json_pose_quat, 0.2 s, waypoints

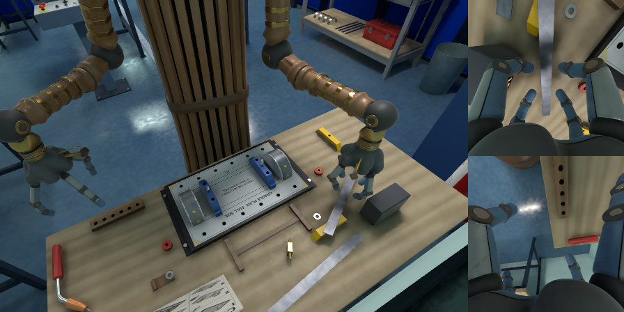R 300 -520 151, 0 0 -100, 76 -64 0, 149, tips 0 -84 179, 144 0 159, 0 85 179, -146 0 158. L 477 391 71, 7 -6 -100, -3 -100 5, 73, tips 0 46 179, 46 0 179, 0 -46 179, -46 0 179. Base. Camera 885 -69 813, -65 11 -75, 23 97 -6
{"right": {"position": [0.300, -0.520, 0.151], "rotation": [0.000, -0.907, -0.422, -0.002], "gripper": 0.149, "thumb": [0.000, -0.084, 0.179], "index": [0.144, 0.000, 0.159], "middle": [0.000, 0.085, 0.179], "ring": [-0.146, 0.000, 0.158]}, "left": {"position": [0.477, 0.391, 0.071], "rotation": [0.027, 0.999, -0.014, 0.035], "gripper": 0.073, "thumb": [0.000, 0.046, 0.179], "index": [0.046, 0.000, 0.179], "middle": [0.000, -0.046, 0.179], "ring": [-0.046, 0.000, 0.179]}, "base": [0.000, 0.000, 0.000]}

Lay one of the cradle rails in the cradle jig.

{"right": {"gripper": 0.150, "index": [0.147, 0.000, 0.157], "ring": [-0.145, 0.000, 0.158]}, "left": {"position": [0.479, 0.390, 0.048], "rotation": [0.027, 0.999, -0.014, 0.036]}}
